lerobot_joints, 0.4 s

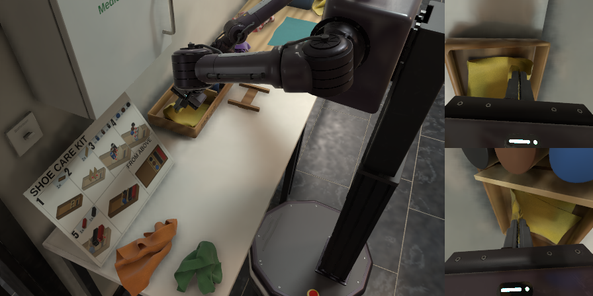R joints 66 32 -103 77 -19 -13 23, 604 -56 844, 48 41 -78, -84 -6 -55, 3. L joints 76 11 -116 73 -42 -34 61, 595 31 843, 54 0 -84, 84 6 54, 2. Torso joints 822. Base. Camera -45 879 1781, 32 -59 -74, -88 -48 0
{"right_j1.pos": 65.5, "right_j2.pos": 31.9, "right_j3.pos": -103.4, "right_j4.pos": 77.3, "right_j5.pos": -19.0, "right_j6.pos": -13.5, "right_j7.pos": 23.1, "right_grip.pos": 3, "left_j1.pos": 76.0, "left_j2.pos": 11.3, "left_j3.pos": -116.1, "left_j4.pos": 72.5, "left_j5.pos": -41.5, "left_j6.pos": -33.8, "left_j7.pos": 60.8, "left_grip.pos": 2, "t1.pos": 822.3, "forward.pos": 0.0, "left.pos": 0.0, "turn_left.pos": 0.0}

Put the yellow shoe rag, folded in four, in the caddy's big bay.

{"right_j1.pos": 67.0, "right_j2.pos": 28.4, "right_j3.pos": -103.4, "right_j4.pos": 72.0, "right_j5.pos": -30.1, "right_j6.pos": -6.1, "right_j7.pos": 29.5, "right_grip.pos": 3, "left_j1.pos": 74.7, "left_j2.pos": 9.4, "left_j3.pos": -113.7, "left_j4.pos": 66.8, "left_j5.pos": -47.8, "left_j6.pos": -22.5, "left_j7.pos": 60.5, "left_grip.pos": 3, "t1.pos": 821.5, "forward.pos": 0.0, "left.pos": 0.2, "turn_left.pos": 0.0}
